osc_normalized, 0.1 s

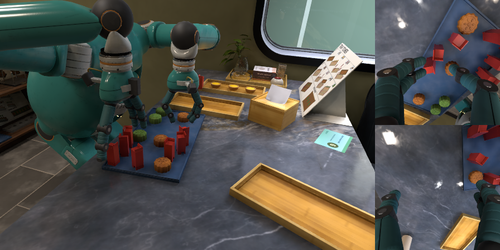R 382 -419 187, 0 0 -100, 0 100 0, 126, tips 0 -75 146, 12 74 147, -12 74 147. L 426 -169 131, 0 0 -100, -81 -58 0, 39, tips 0 29 145, 12 -27 146, -12 -27 147. Base. Camera 667 -840 472, -28 84 -46, 94 33 4

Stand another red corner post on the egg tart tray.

[0.000, 0.000, 0.000, 0.000, 0.000, 0.000, -1.00, 0.000, 0.000, 0.000, 0.000, 0.000, 0.000, 0.000, 0.000, 0.000, 0.000, -0.006, -0.052, -0.001, -0.002, -0.008, 0.37, 0.000, 0.000, 0.000, 0.000, 0.000, 0.000, 0.000, 0.000, 0.000, 0.000, 0.000, 0.000]
